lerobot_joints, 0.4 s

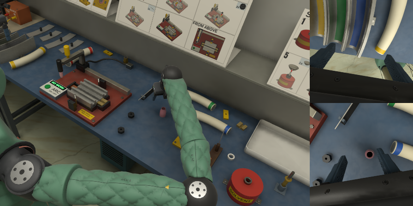R joints 110 65 -97 113 -76 73 -3, 730 -300 126, 25 32 -92, 79 -61 0, 66. L joints -54 86 81 114 99 -116 22, 507 651 167, 0 0 -100, 0 -100 0, 110. Torso joints 472. Camera -112 -808 992, 62 40 -68, 60 -79 8
{"right_j1.pos": 110.5, "right_j2.pos": 64.8, "right_j3.pos": -96.9, "right_j4.pos": 113.3, "right_j5.pos": -76.1, "right_j6.pos": 73.3, "right_j7.pos": -3.4, "right_grip.pos": 60, "left_j1.pos": -53.9, "left_j2.pos": 86.0, "left_j3.pos": 81.3, "left_j4.pos": 113.8, "left_j5.pos": 99.3, "left_j6.pos": -115.6, "left_j7.pos": 22.1, "left_grip.pos": 100, "t1.pos": 471.9}

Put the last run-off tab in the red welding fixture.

{"right_j1.pos": 110.5, "right_j2.pos": 66.1, "right_j3.pos": -99.4, "right_j4.pos": 105.5, "right_j5.pos": -82.1, "right_j6.pos": 72.0, "right_j7.pos": 4.4, "right_grip.pos": 60, "left_j1.pos": -54.0, "left_j2.pos": 86.0, "left_j3.pos": 81.3, "left_j4.pos": 113.8, "left_j5.pos": 99.3, "left_j6.pos": -115.6, "left_j7.pos": 22.1, "left_grip.pos": 100, "t1.pos": 472.2}
